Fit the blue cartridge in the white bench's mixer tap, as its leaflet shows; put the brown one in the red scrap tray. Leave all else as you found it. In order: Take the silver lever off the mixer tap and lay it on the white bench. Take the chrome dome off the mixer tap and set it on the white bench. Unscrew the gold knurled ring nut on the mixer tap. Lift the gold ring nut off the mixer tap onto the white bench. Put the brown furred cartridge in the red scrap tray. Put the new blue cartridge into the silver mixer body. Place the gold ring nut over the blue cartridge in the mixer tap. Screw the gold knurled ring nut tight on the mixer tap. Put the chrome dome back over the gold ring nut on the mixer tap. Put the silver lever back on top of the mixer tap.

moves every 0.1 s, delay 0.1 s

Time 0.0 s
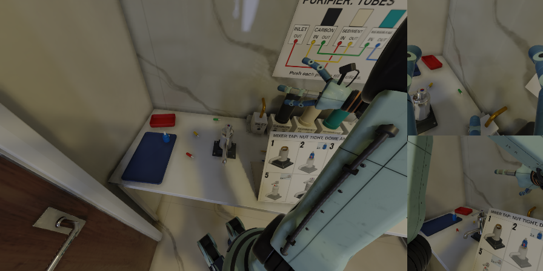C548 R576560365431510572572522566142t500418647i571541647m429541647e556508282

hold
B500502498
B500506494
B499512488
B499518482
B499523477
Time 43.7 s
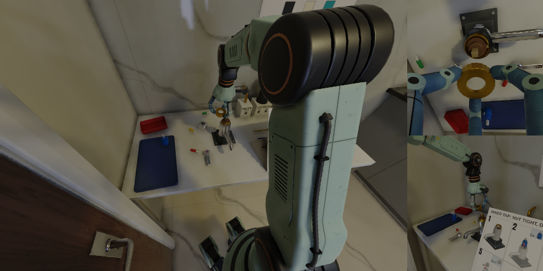C548 R520607387497599514450510414043t500472645i526515646m474515646e536516300

R457544492511512508500
R460550494499512505500
R466556497486512500500
R472558498478511496500
R483551500482509496500
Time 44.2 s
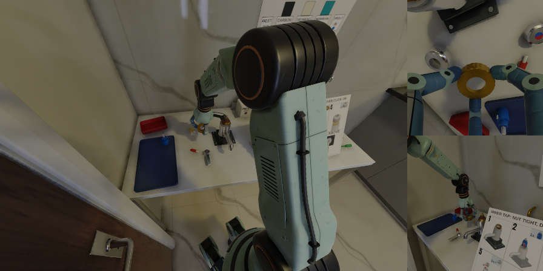C548 R499633383495599515431507428043t500472645i526515646m474515646e529520304

R491543500489506497500
R496529499495503498500
R499516499
R500511499
R500510500
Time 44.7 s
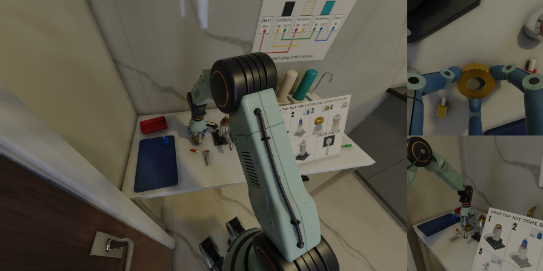C548 R495650383500600500426500433043t500472645i526515646m474515646e521534319

R500506500
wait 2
R500501500t500523490i468484482m532483482
R500500500t500508497i488494496m512494496
Rt500499500i501500500m499500500
R500500500t500497500i502501500m498501500
Rt500496500i504502500m496502500
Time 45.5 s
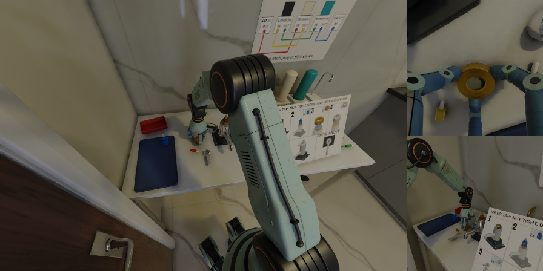C548 R495652383500600500426500433045t500470646i527516646m473516646e521535319

Rt500489500i509505500m491505500
Ri509505500
Rt500493501i506503500m495503500
Ri502501500
R500498500
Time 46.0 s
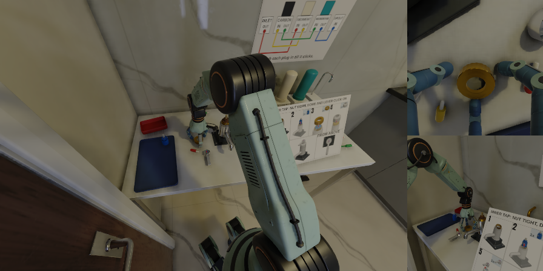C548 R495652383500600500426500433067t500459646i536521646m464521646e521535319

R500490500
R501480500501500501500
R505464500506501503500
R511452500512503505500t500507500i494497500m506497500
R520445501518504507500t500504499i495497499m505497499
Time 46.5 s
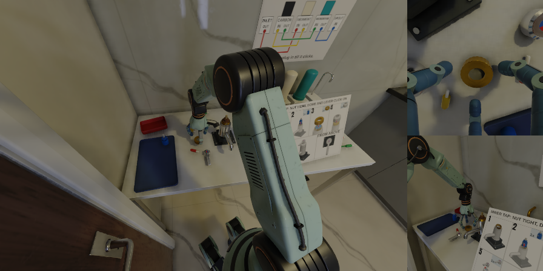C548 R496643383498600504425501434067t500458647i537521646m464521646e523530314

R528446502519505507500t500516496i480489494m520489494
R535448504511505503500t500505500i496498500m503498500
R539454506499505498500i498499502m501499502
R545460509486505495500t500505500i494497500m506496500
R546472510478505494500t500519493i477486489m523486489
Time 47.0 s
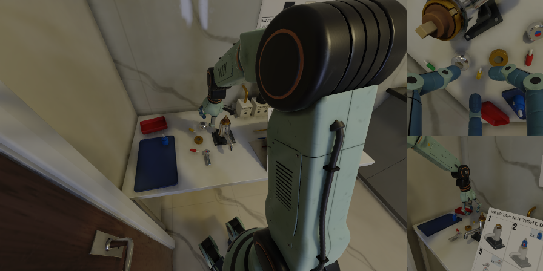C548 R512614385492596526419509442045t500469646i526515645m474515645e535514294

R539494509481504495500t500506499i492495498m508496498
R528514506488502497500t500493503i509505504m491505504
R514520502494501498500i516509507
R504519501
R500516500
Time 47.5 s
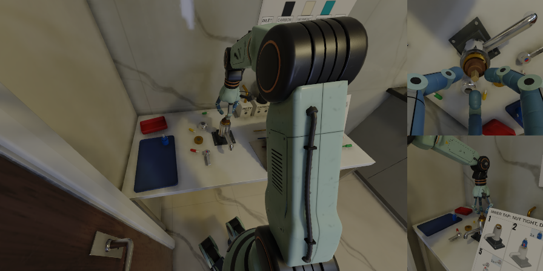C548 R530612388500600500416500445037t500472646i523513646m477513646e538520306

R500513500t500508500i493496500m507496500
R500508500t500513500i489494500m511494500
Rt500513500i489494500m512494500
Rt500513499i489494499m512493499
Rt500505498i493496497m507496497
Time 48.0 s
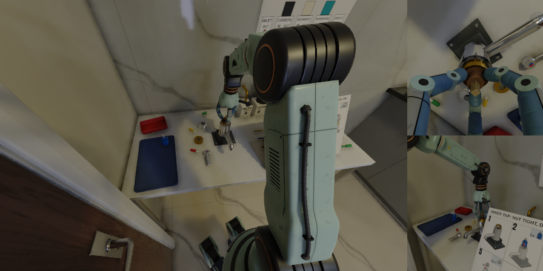C548 R530618388500600500416500445023t500481647i518510647m483510647e537521308

Rt500515491i481489488m519488487
R500501500t500525483i469482475m531482474
Rt500529480i466480470m535480469
Rt500529481i466480470
Ri465479469m535480469
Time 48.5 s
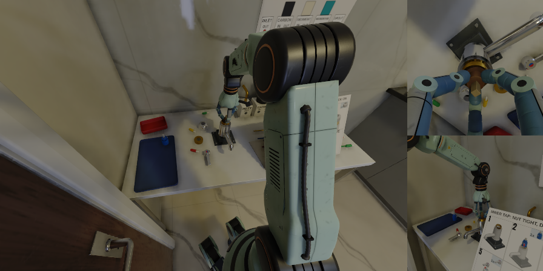C548 R530618388500600500416500445016t500484646i515509646m486508646e537521308

R500498500t500529480i464479468
R500495500t500530480m536479468
R500487500i464478467m536479467
R500479500
R500476500
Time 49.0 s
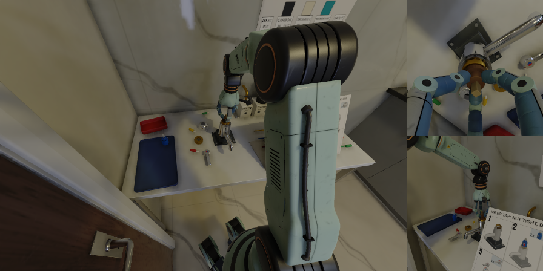C548 R530615388500600500416500445016t500485645i515509646m486508646e537521307

R500478500
R500487500
hold
hold
hold
R498498500
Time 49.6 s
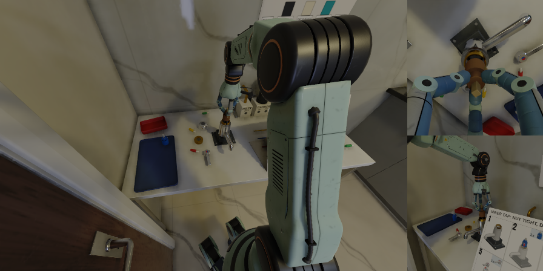C548 R530606388500600500416500445016t500485645i515509646m486508646e538519305

R491492501503500501500
R480486503507499502500
R463490505514499504500
R448499507521499506500
R441506508520498507500
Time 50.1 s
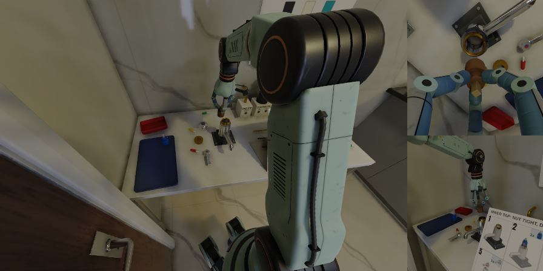C548 R520603390497599512417504445016t500485645i515509646m486508646e536516300

R441510509514497507500
R441514510507497505500
R440516511503497504500
R440517511501497504500
R440518511500497504500i464477466
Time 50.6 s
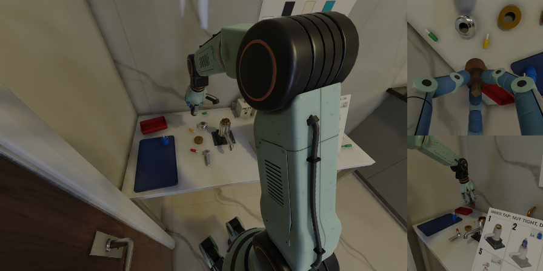C548 R488608395486594532419508442016t500485645i515509646m486508646e528518300

R440519510500497503500
R440520510500496503500
R442520511499496503500
R443520511498497502500
R442521511499498502500
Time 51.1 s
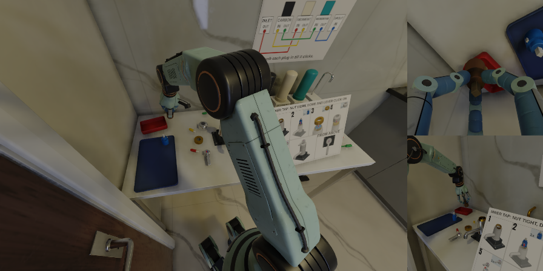C548 R455618401480593530422504437016t500484646i515509646m486508646e513533313

R446520510500498502500
R457517507
R470512505501499502500
R485506503
R495502501
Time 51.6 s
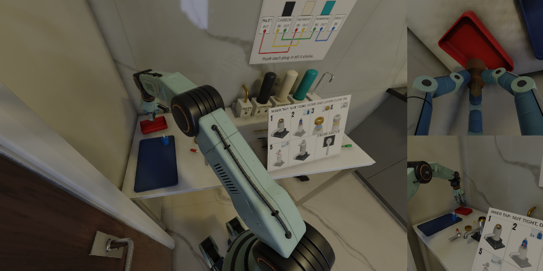C548 R430627405477593528424501435016t500484646i515509646m486509646e498554321

hold
R500500500
R500502500
R500510500
R500519500
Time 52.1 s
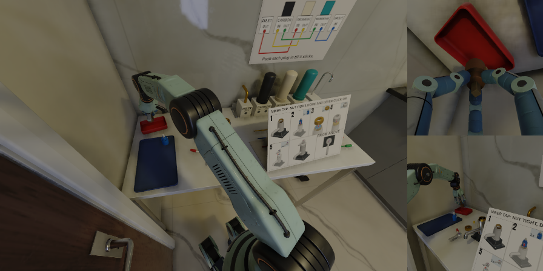C548 R428629405476593529424501435016t500484646i515509646m486509646e498555321

R500523500
R500523500
R500517500
R500509500
R501505500
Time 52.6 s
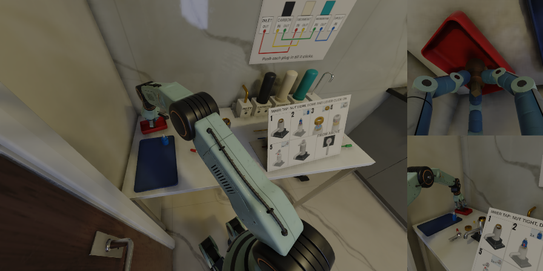C548 R428640405476593529424501435016t500484646i515509646m486509646e497559323

R501504500
hold
hold
hold
R500501500
R499502500i464476465m535478467
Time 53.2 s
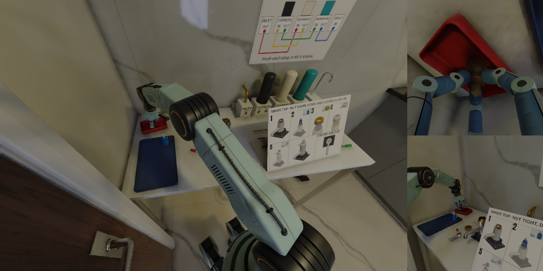C548 R428641405476593529424501435016t500484646i515509646m486509646e497559323

R500502500
hold
R500501500
hold
Rt500523486i471481476m529483478
Rt500508496i489492494m511493494
R500500500t500499500i501500500m499500500
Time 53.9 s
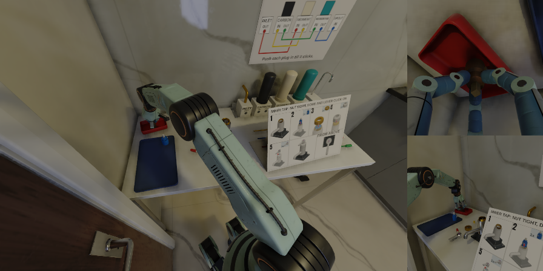C548 R428641405476593529424501435016t500484646i515509646m486508646e496559323

Rt500498500i502502500m498502500
Rt500496500i504503500m496503500
Rt500483500i515509500m485509500
Rt500478500i518510500m481511500
Rt500484500i514508500m486508500
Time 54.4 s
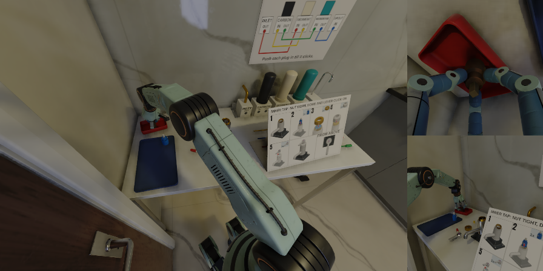C548 R428641405476593529424501435031t500476646i520512646m480512646e496559323

Rt500494500i506503500
R500496500i502501500
R500485500
R501472498500498499500
R505461492499492496500
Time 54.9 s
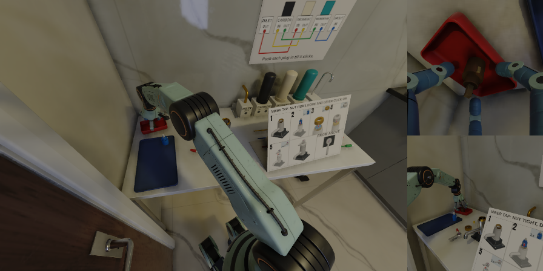C548 R428639405476593529424501435062t500461646i534520646m466520646e497558323

R511458484499486492500t500505500i496498500m504498500
R522473469500479490500
R531493457499475489500t500505500i496498500m504498500
R533507454491474485500t500504500i496498500m504498500
R529517458484476482500t500501500i499499500m501499500
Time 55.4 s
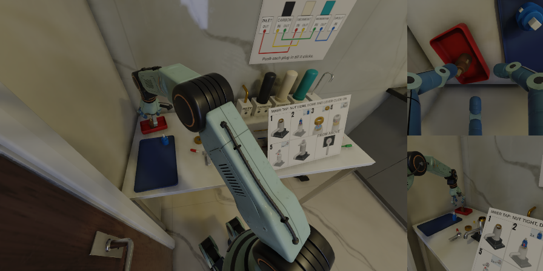C548 R437624392482596522448510415053t500466646i530518646m470518646e503541314

R522519468485483485500t500509497i488493496m511493496
R516515478490490491500t500501500i499499500m501499500
R509508488495495496500t500510497i487492496m513493496
Rt500497502i504502502m497502502
hold
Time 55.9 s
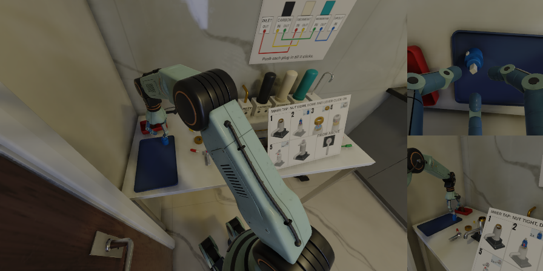C548 R449631376499600501475500403038t500472645i523513645m477514645e503540314

hold
R502510502
R504520505
R504524504
R502521501t500507500i495497500m504497500
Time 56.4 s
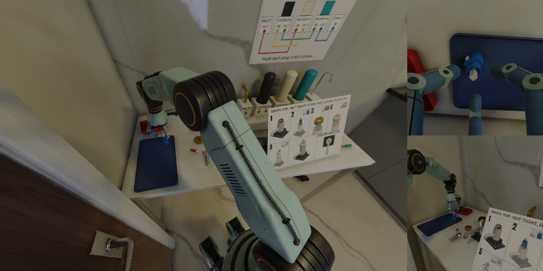C548 R450635377499600500475500403045t500469647i527515646m474516646e503542315

R500512500t500513500i490494500m510494500
R500505500t500513500i490494500m510494500
Rt500513500i489494500m510494500
Rt500506500i490494500m510494500
Rt500506497i493496496m507495496
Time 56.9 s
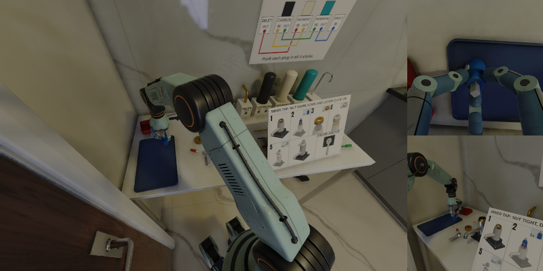C548 R450642378499600500475500403021t500483647i517510647m483510647e502545317

Rt500519488i479488484m523486483
Rt500529480i468482472m534480471
Rt500523485i474486480m528483478
Rt500522486
R500498500t500521487i474486482m528482479
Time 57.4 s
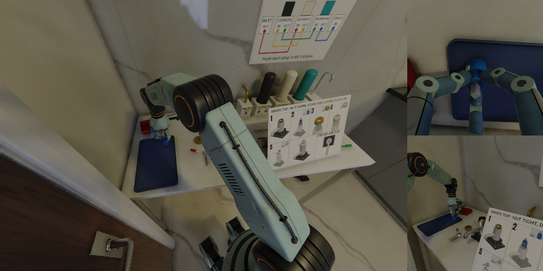C548 R450642378499600500475500403017t500485646i514508645m485510646e502545317

R500494500
R500484500
R500477500
R500484500
R500494500
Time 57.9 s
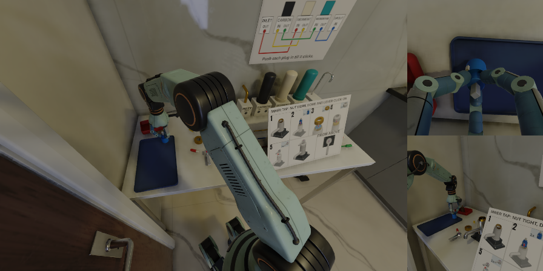C548 R450636378499600500475500403017t500485646i514508645m485510646e503542315

Ri474487482m527481479
hold
R502499500500501500500
R512493501502507501500
R524486502505514503500
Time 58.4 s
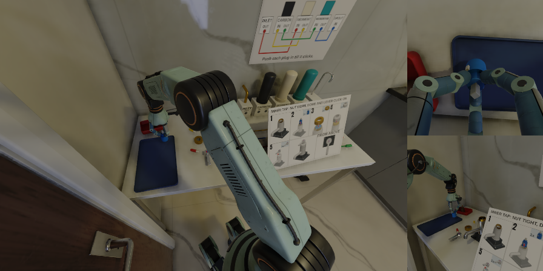C548 R451634378499600500474500403017t500485646i514508645m484510646e503542315

R536479503509522509500t500523486i472486480m529480476
R543476504513530514500
R544477503513535515500t500526483i469484476m532478472
R542478502510537515500t500529481i466483473m535477468
R541479503503538513500t500530479i465482470m537476465
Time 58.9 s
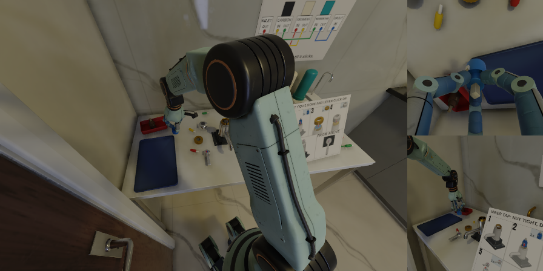C548 R469624380485597522432506427016t500485646i514508645m484510646e520522303

R541480505497539511500
R539481505495539510500
R539481505495540510500
R540481505494540510500
R541482505493540509500
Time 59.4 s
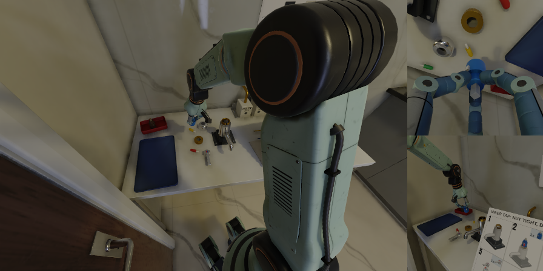C548 R492612383485594532401486493016t500486645i513508645m484510646e531513292

R541483506491539506500
R542484506487538503500
R545486507482537500500
R545490508481535498500
R541502508484529497500t500529480i465483471m537476465
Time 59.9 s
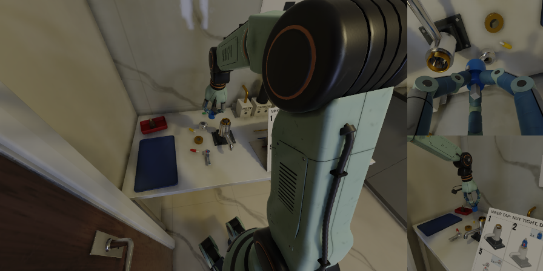C548 R516603386496598518425485564016t500486645i513508645m484510646e536513294

R533513505489522497500
R518515503495512498500
R505513501499504499500
R500512500t499527482i468485475m535477468
R500511500t499522487i473489482m529479476
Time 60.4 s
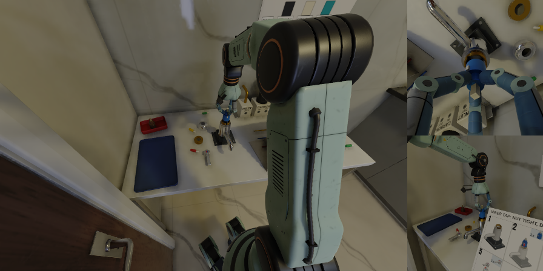C548 R530608388503600502451500587016t500486645i513508645m484510646e537519304

Rt499520488i475490484m528480478
R500502500t499521488m529480477
Rt499521488i476488484m530481476
hold
R500501500
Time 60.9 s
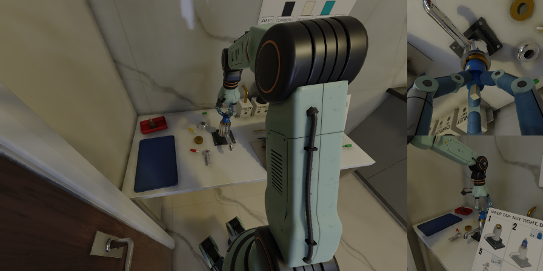C548 R530611388503600502451500587017t500486645i512509645m482509646e537519305

R500506500
R500512500
R500515500t499520489m531481476
R500514500
R500510500t499521489i477488485
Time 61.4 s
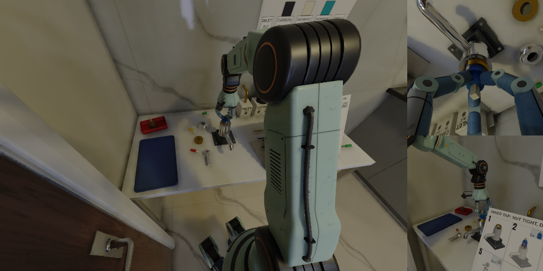C548 R530616388503600502451500587017t500486645i512509645m482509646e537520307

R500510500t499523486i474485481m535480471
R500511500t500526483i470480474m536480471
Rt500529480i467479469m539478466
Rm539478467
Rt500528481i467479470
R500509501
R500502501
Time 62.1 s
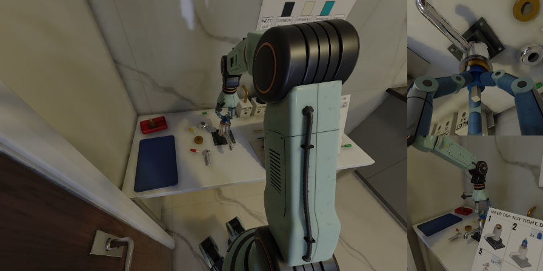C548 R530616388503600502451499587016t500487644i512509644m482510646e537520307

R500496501
R500495500
hold
R500498500t500527482i469481473m537479470
Rt500522487i475484481m531483478
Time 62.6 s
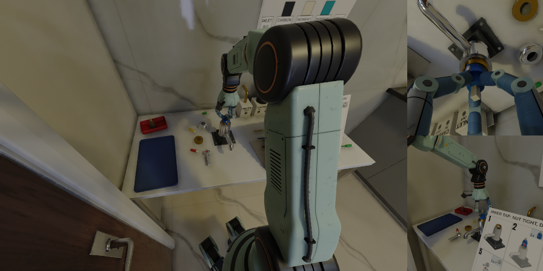C548 R530615388503600502451500587016t500487644i512509644m482510646e537520306

Rt500520489i476485483m530484480
Rt500521488
R500500500i476485482
R500502500
R500505500
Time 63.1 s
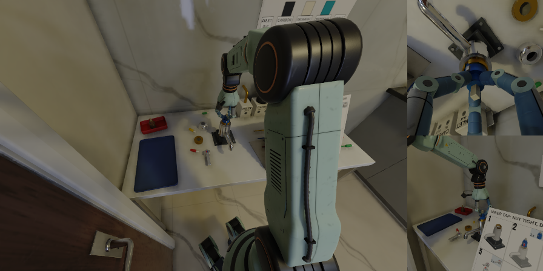C548 R530615388503600502451500587016t500486645i513508645m482510646e537520306

R500504500500498500500
R500501500500496500500
R500501500500496500500t500524484i472484478m533481475
R500501500500496500500t500524485i473484479m532482477
R500501500499496500500t500523486i474485480m531482478
